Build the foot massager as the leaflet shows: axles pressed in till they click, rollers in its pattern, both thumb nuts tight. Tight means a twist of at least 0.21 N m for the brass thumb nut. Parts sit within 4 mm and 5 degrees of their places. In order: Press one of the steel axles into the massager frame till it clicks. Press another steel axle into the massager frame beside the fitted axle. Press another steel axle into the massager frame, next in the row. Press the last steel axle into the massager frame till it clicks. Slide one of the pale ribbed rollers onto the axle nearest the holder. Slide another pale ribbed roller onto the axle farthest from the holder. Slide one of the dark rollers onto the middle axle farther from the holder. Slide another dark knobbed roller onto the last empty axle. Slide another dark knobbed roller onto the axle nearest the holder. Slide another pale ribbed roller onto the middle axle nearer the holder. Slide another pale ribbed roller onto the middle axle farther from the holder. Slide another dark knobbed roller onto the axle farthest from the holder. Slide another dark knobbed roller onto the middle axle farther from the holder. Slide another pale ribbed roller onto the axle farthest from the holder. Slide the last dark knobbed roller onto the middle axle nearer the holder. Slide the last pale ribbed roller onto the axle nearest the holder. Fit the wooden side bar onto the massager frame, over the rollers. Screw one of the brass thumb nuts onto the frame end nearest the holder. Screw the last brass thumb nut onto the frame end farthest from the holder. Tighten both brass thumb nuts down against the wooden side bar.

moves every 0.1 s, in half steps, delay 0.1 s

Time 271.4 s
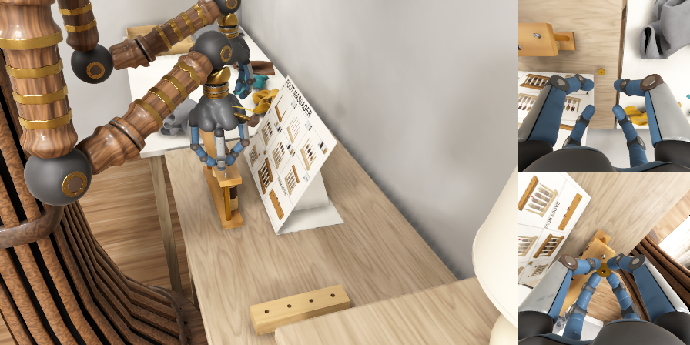C534 R472658497499600500401499488023t500479679i522500678m500521679r479500679e407615421 L476656595500600500413500550059t500539679i539501679m500461679r461500679e385616554

R526496506 L526498506 B486500500
R525500504 L526498506 B486500500
R526500506 L525498504 B486500500
R522498506 L523498503 B487500500
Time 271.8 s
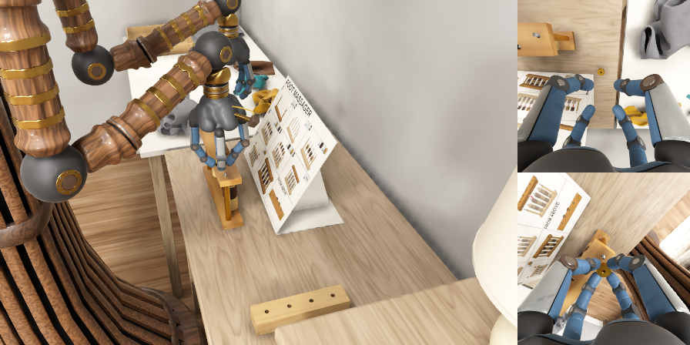C534 R473658497499600500401499488023t500479679i522500678m500521679r479500679e405615423 L476656595500600500413500550059t500539679i539501679m500461679r461500679e386615551

R516498505499500498500 L518498504 B489500500
R515498503 L514498504 B491500500
R512498500 L513498502 B493500500
R507500501 L507500501 B496500500
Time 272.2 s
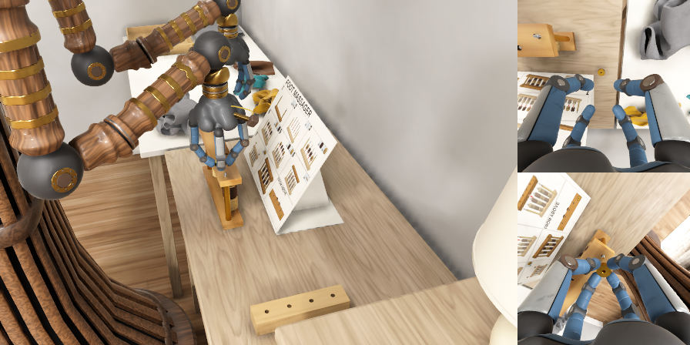C534 R472658497500600500401500488023t500479679i522500678m500521679r479500679e402616426 L476656595500600500413500550059t500539679i539501679m500461679r461500679e387614548

L502500499
hold
hold
hold
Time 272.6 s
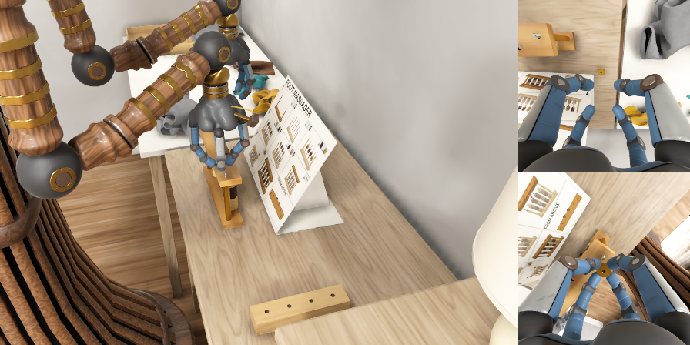C534 R472658497500600500401500488023t500479679i522500678m500521679r479500679e402616426 L476656595500600500413500550059t500539679i539501679m500461679r461500679e387614548

Ri480499489m499480488r522499487
hold
hold
R499498498
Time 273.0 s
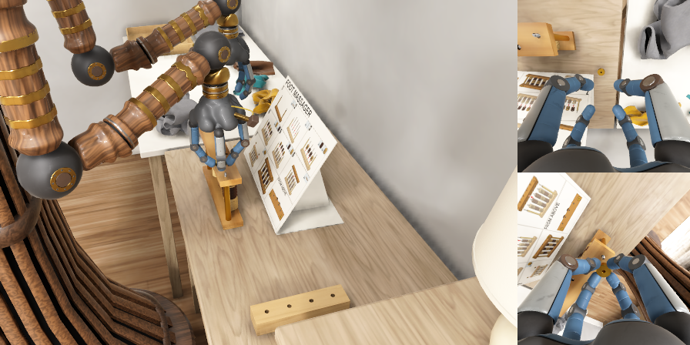C534 R472658497500600500401500488023t500478679i522500678m499521678r479500679e402616426 L476656595500600500413500550059t500539679i539501679m500461679r461500679e387614548

hold
hold
R507504492
R514508485
R512510489m500481489r522500487
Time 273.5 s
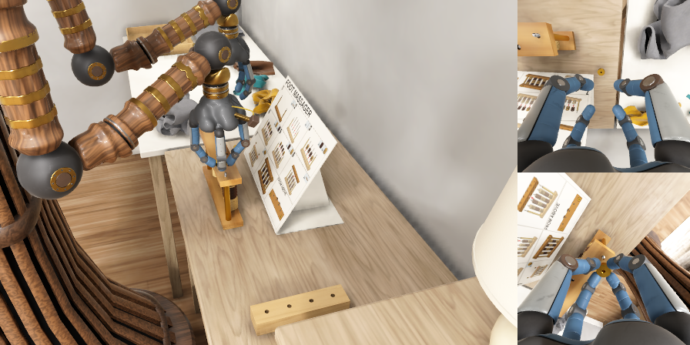C534 R474659496500600500401500488023t500478679i522500678m499521678r479500679e402616426 L476656595500600500413500550059t500539679i539501679m500461679r461500679e387614548

R504510495
R499508498
R497506499
R497506499
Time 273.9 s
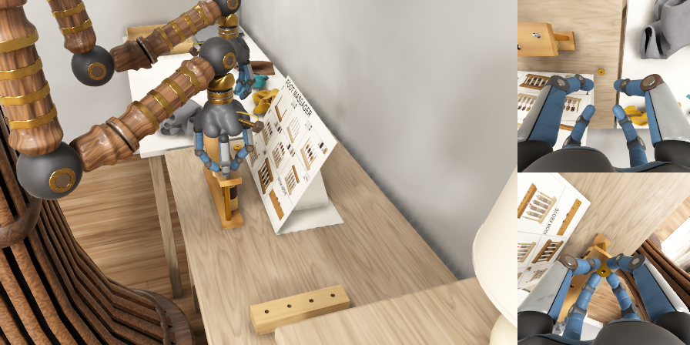C534 R475661495500600500401500488023t500478679i522499678m500521678r479500679e402616426 L476656595500600500413500550059t500539679i539501679m500461679r461500679e387614548

R499506498
R498506497
R498506497
R499506498
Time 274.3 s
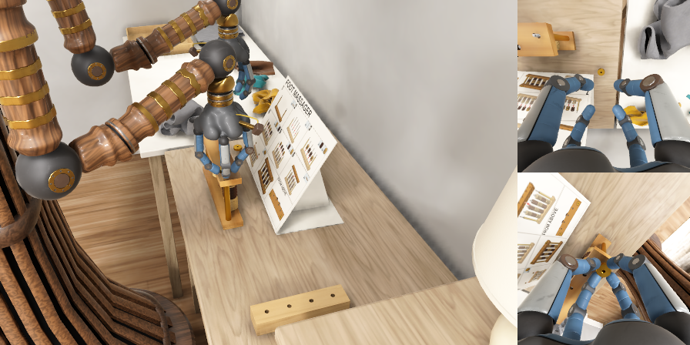C534 R475663495500600500401500488023t500478679i522499678m500521678r479500679e401616425 L476656595500600500413500550059t500539679i539501679m500461679r461500679e387614548

R499508498
hold
hold
Ri480498489 L499502498500494500500t500497500i497499500m500503500r502500500
